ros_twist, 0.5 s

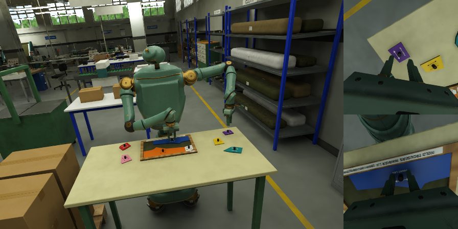R 269 36 24, -8 0 -100, 1 100 0, 31. L 276 473 89, 0 0 -100, 76 -65 0, 37. Base. Camera 1559 -68 768, -92 9 -39, 13 99 -9

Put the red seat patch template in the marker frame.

right_twist: {linear: {x: -0.001, y: 0.001, z: 0.020}, angular: {x: 0.00, y: 0.00, z: 0.00}}
right_gripper: {position: 0.031}
left_twist: {linear: {x: 0.000, y: 0.000, z: 0.000}, angular: {x: 0.00, y: 0.00, z: 0.00}}
left_gripper: {position: 0.037}
cmd_vel: {linear: {x: 0.000, y: 0.000}, angular: {z: 0.000}}
